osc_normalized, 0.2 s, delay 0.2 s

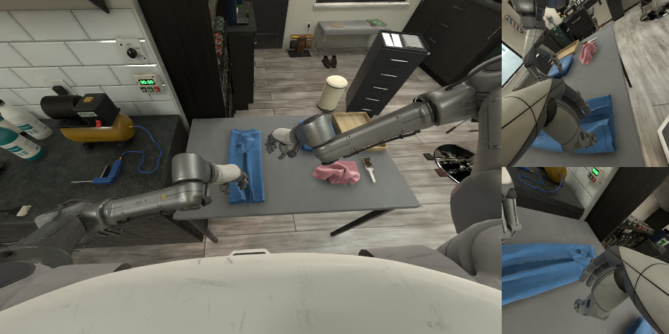R 537 -127 133, 0 0 -100, 78 63 0, 33, tips 15 26 134, 25 75 135, 7 75 135, -11 75 131. L 397 43 108, 0 0 -100, -45 89 0, 32, tips 15 -26 134, 25 -75 135, 6 -75 135, -11 -76 131. Base. Camera 124 -4 683, 54 -3 -84, -5 -100 0

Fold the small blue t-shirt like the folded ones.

[-0.035, -0.023, 0.000, 0.000, 0.000, 0.000, 0.37, 0.000, 0.000, 0.000, 0.000, 0.000, 0.000, 0.000, 0.000, 0.000, 0.000, 0.000, 0.000, 0.000, 0.008, 0.004, -0.002, -0.002, 0.014, 0.37, 0.000, 0.000, 0.000, 0.000, 0.000, 0.000, 0.000, 0.000, 0.000, 0.000, 0.000, 0.000, 0.000, 0.000, 0.000]
